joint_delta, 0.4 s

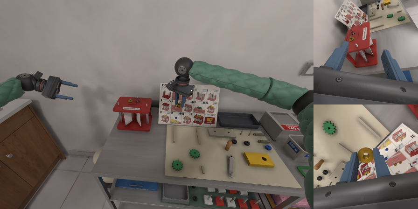R joints 78 54 -74 113 86 -98 -69, 719 -263 1136, 0 0 -100, 80 60 0, 29. L joints 75 56 -75 81 152 -74 61, 856 301 1198, -11 -94 -31, -79 27 -55, 65. Torso joints 794. Base. Camera 152 -17 1569, 79 -16 -59, -20 -98 0

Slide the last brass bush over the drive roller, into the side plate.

R534375502383496472517472 L500502500503500501500500 B500500500
